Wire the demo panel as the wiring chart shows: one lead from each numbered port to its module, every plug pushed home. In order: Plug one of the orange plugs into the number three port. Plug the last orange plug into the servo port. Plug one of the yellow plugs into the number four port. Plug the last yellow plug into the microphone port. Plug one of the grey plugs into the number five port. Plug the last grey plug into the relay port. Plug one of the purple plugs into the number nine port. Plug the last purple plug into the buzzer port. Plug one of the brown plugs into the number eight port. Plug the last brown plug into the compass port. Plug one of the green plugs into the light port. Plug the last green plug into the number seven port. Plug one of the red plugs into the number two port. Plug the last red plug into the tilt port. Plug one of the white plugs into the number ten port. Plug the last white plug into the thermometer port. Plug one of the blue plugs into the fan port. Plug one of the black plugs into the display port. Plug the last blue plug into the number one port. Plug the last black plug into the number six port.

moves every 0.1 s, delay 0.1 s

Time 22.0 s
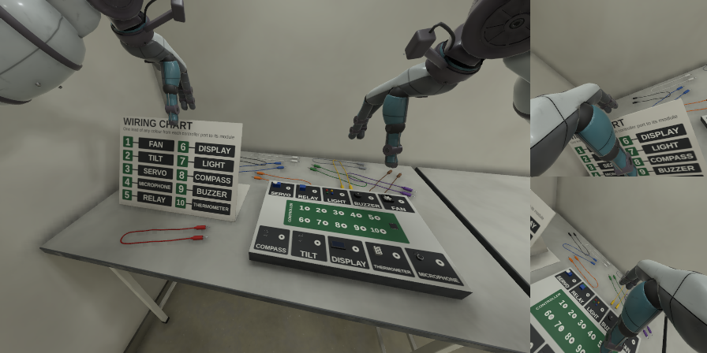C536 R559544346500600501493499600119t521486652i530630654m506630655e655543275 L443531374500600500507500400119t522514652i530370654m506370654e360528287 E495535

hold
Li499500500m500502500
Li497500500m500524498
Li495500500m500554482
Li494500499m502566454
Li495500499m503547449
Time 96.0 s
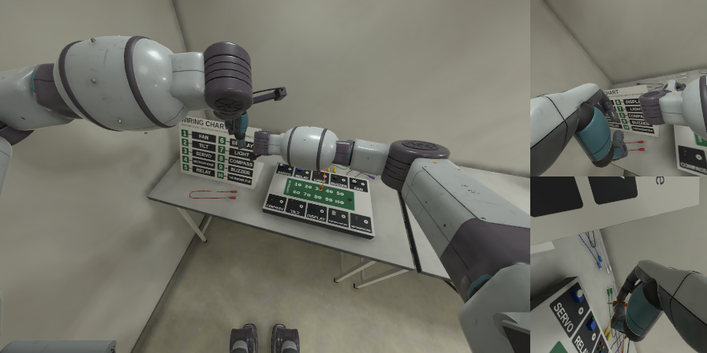C551 R530651409568573504504490599000t525543633i527569636m509556579e591583328 L478588359500600500533501406009t524463633i526420635m508446593e372540320 E500551

R500528494501494486500t501506497i501495497e485510501
R500528497501496491500t501505497i501496498e486511499
R500525499
R500516499
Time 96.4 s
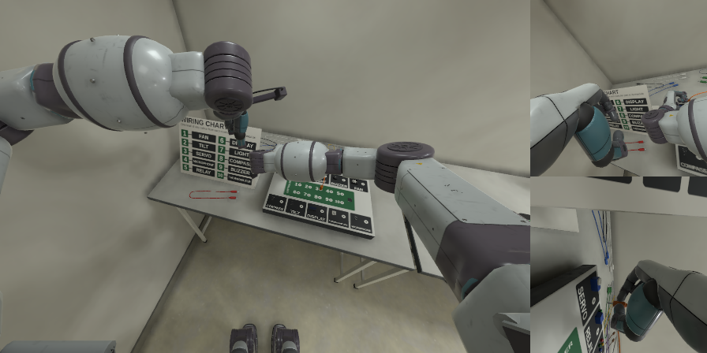C551 R531660406580559511494489599000t525543633i527569635m509556579e586586328 L478587359500600501533501406009t524463633i526420635m508446593e373540319 E500551

R500508499
R500502500
hold
R500501500
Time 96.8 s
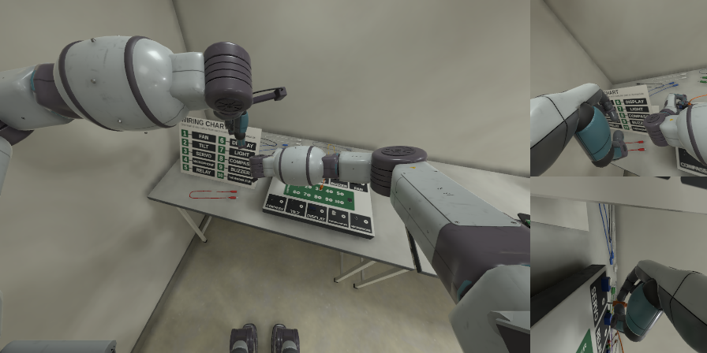C551 R531664407580558511494489599000t525543633i528569635m509556579e585588328 L478588359500600501533501406009t524463633i526420635m508446593e372540320 E500551

hold
hold
hold
hold
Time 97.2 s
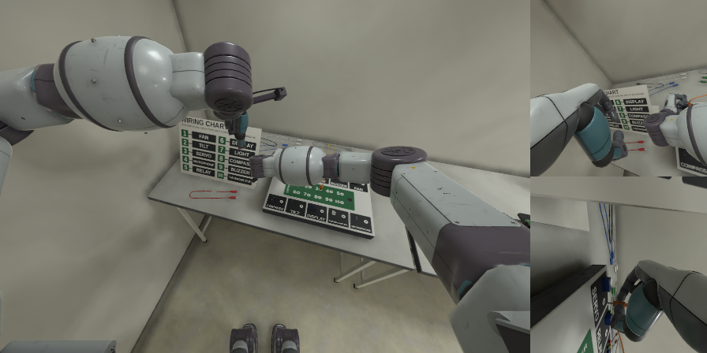C551 R531665407580559511494489599000t525543633i528569635m509556579e585589327 L478588359500600500533501406009t524463633i526420635m508446593e373540320 E500551

R500499500
R500498500
hold
hold
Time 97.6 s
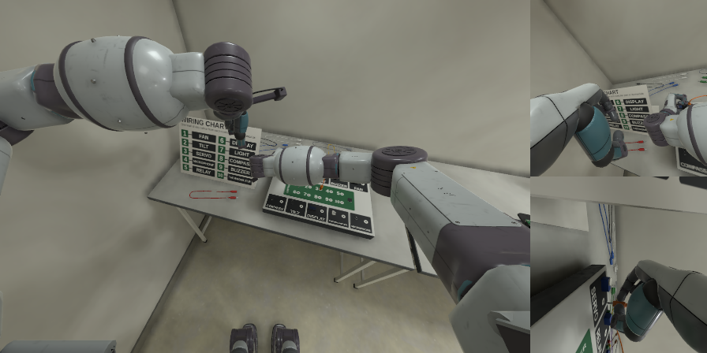C551 R531664407580559511494489599000t525543633i528569635m509556579e585588327 L478588359500600500533501406009t524463633i526420635m508446593e372540320 E500551

hold
R501502500501499500500
R501503500503498501500
R501504500
R501504501
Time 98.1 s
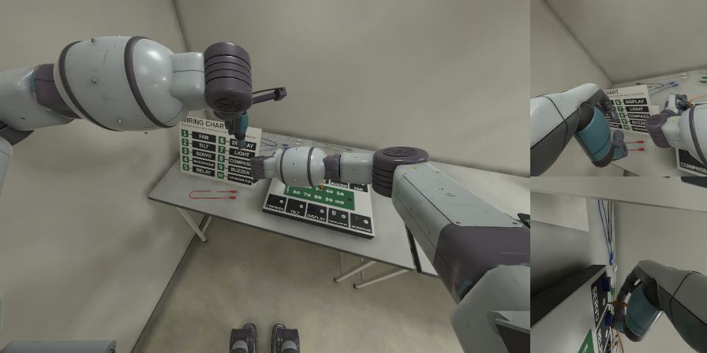C551 R531665407580559514492487599000t525543633i528569635m509556579e586589327 L478588359500600500533501406009t524463633i526420635m508446593e373540320 E500551

R501504501
R500505501
R499504501
R498503500
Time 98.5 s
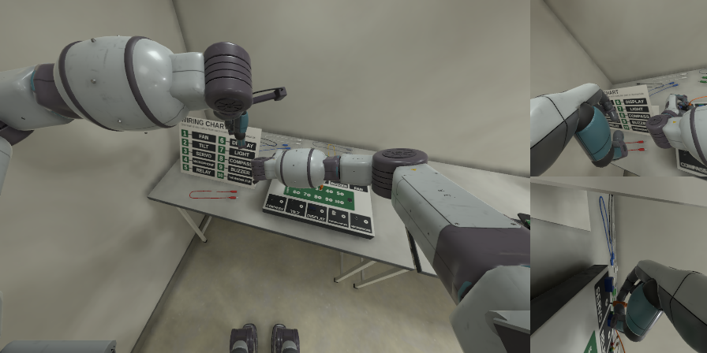C551 R531667407580559514492486599000t525543633i528569635m509556579e586590327 L478588359500600500533501406009t524463633i526420635m508446593e373540320 E500551

R498503499t501506497i501495497
Rt502507497i501494497
Rt502508497i501493497
Rt502509496i501491496
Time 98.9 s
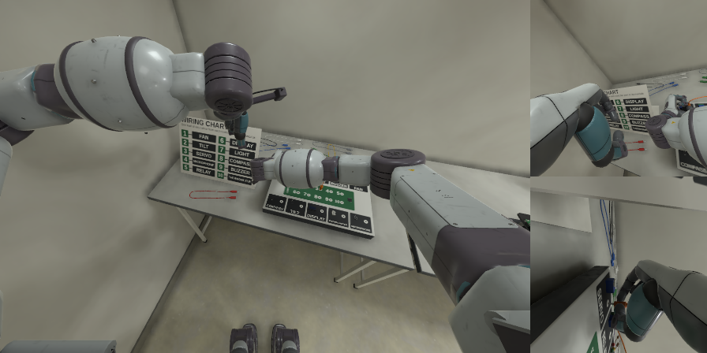C551 R531667407579559514492486599000t525544633i528569635m509556579e585590327 L478588359500600500533501406009t524463633i526420635m508446593e373540320 E500551

Rt502510496i501490495
hold
hold
R501503500
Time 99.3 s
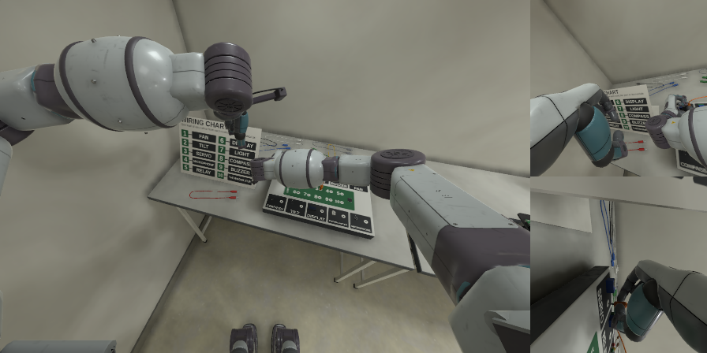C551 R531667407579559514492486599000t524544633i527569635m509556579e585590327 L478588359500600500533501406009t524463633i526420635m508446593e373540320 E500551

R501504500
hold
R500504500
hold
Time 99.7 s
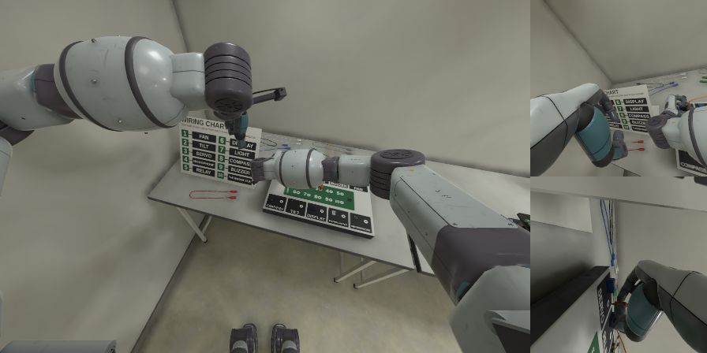C551 R531667407579559514492486599000t524544633i527569636m509556579e585590327 L478588359500600501533501406009t524463633i526420635m508446593e373540320 E500551

hold
hold
hold
R501497501
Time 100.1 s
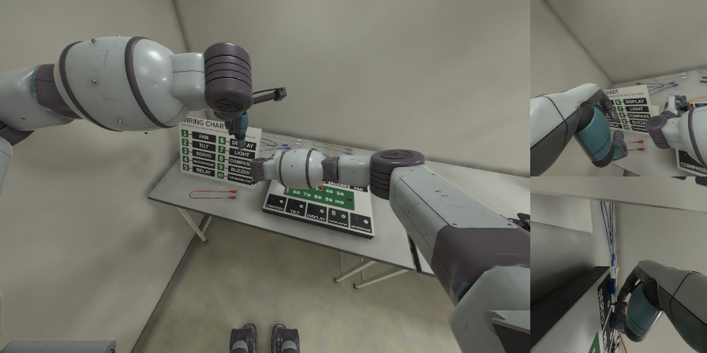C551 R530668407579559514492486599000t524544633i527569636m509556579e585591327 L478588359500600500533501406009t524463633i526420635m508446593e373540320 E500551

R500492501
R500491501t503509496i502492495
R500494500t502506498i501495497
Rt502505498i501496498
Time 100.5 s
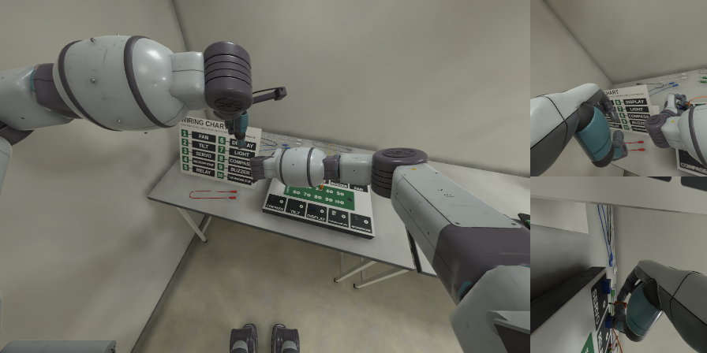C551 R530665407579559514492486599000t525544633i527569636m509556579e585589327 L478587359500600501533501406009t524463633i526420635m508446593e372540319 E500551

hold
hold
hold
hold
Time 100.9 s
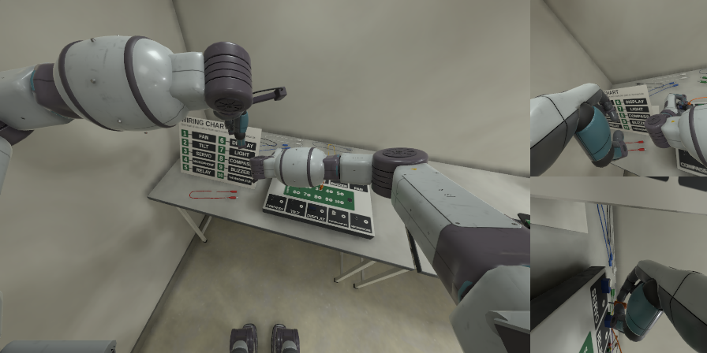C551 R530665407579559514492486599000t526544633i528569636m509556579e586589327 L478587359500600501533501406009t524463633i526420635m508446593e372540320 E500551

hold
R498502498497500499500e497497503
R497504497494500499500
R497505498
R500504500
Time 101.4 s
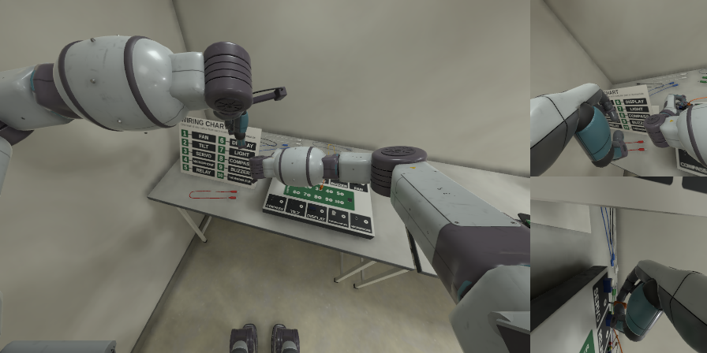C551 R530665406580559512492490599000t526544633i528569636m509556579e584588328 L478587359500600500533501406009t524463633i526420635m508446593e372540320 E500551

R501504500
R501504501
R499504500
R498504500
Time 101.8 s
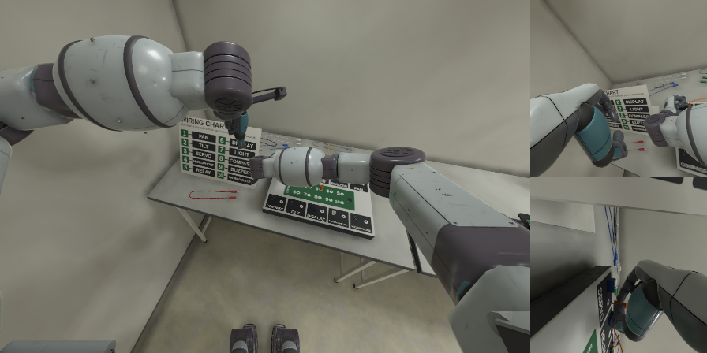C551 R530667406580559511492492599000t526544633i528569636m509556579e584589327 L478587359500600501533501406009t524463633i526420635m508446593e372540320 E500551

R498503500
hold
Ri501494497
Rt501507497i501493496
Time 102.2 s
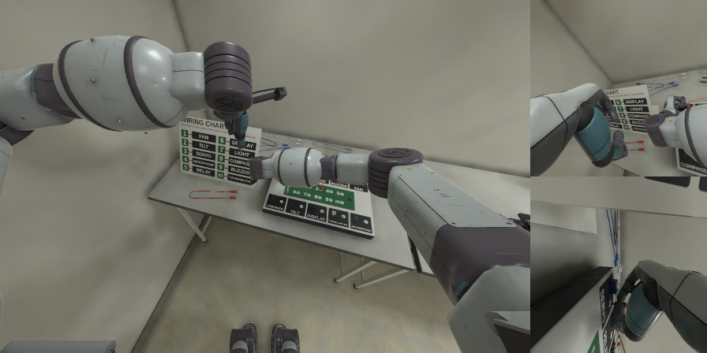C551 R529668406580559511492492599000t526544633i527570636m509556579e583590327 L478587359500600501533501406009t524463633i526420635m508446593e373540320 E500551

Ri501492495
Rt501509496i502491495
Rt501510495i502490494
R500501500
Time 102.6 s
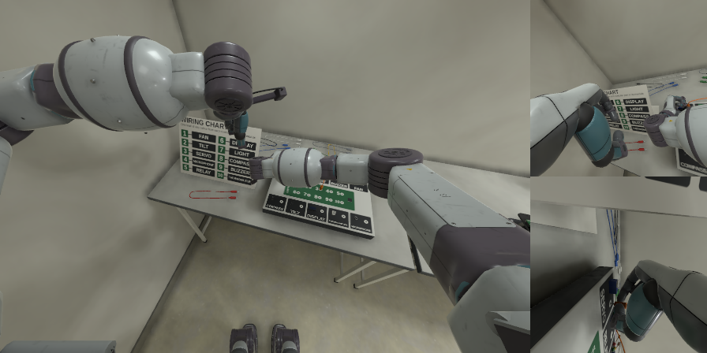C551 R529668406580559511492492599000t525544633i527569636m509556579e583590327 L478587359500600500533501406009t524463633i526420635m508446593e372540320 E500551

hold
hold
R500503500t502512494i503488493
R501505501t503517491i504483490
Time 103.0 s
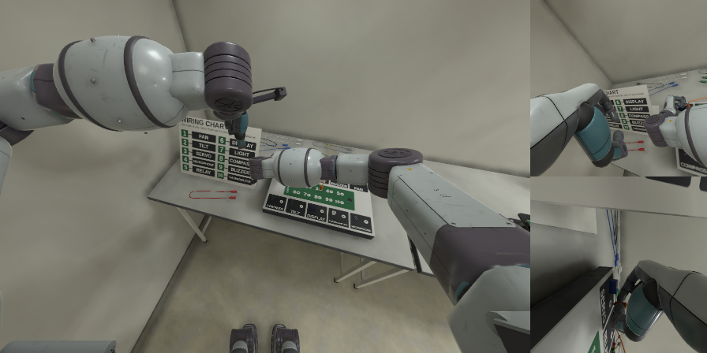C551 R529668406580559511492492599000t525544633i527569636m509556579e583590327 L478587359500600500533501406009t524463633i526420635m508446593e372540320 E500551

R501507500t502518491i503482489
R502508500t503518491
R501507500
R501508500
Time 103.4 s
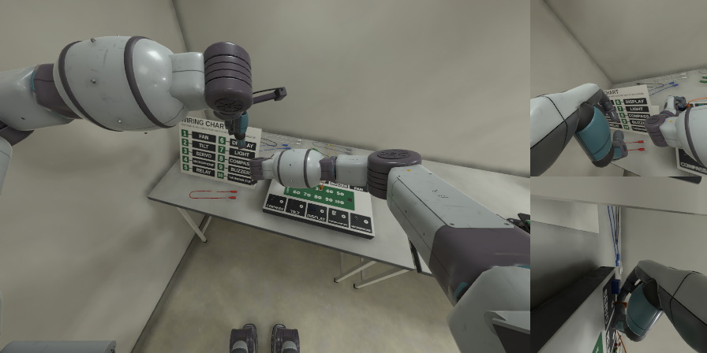C551 R530669407580559511492491599000t524544633i528570636m509556579e583591327 L478587359500600501533501406009t524463633i526420635m508446593e373540320 E500551

R501509500
R501509500
R501509500
Rt503518490
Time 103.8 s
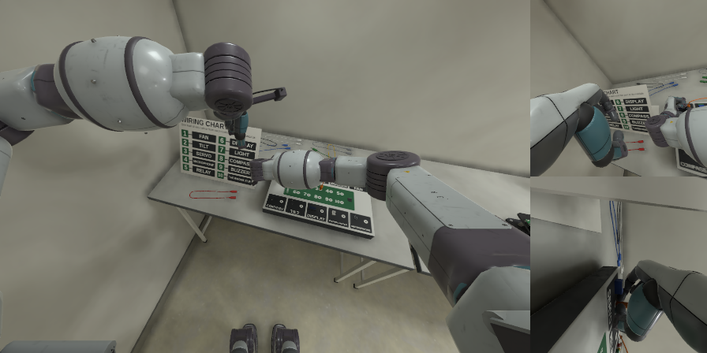C551 R530671407580559511492491599000t523544633i528570636m509556579e583592327 L478588359500600500533501406009t524463633i526420635m508446593e373540320 E500551

R501508500
R501507501
R500505500
R499502500
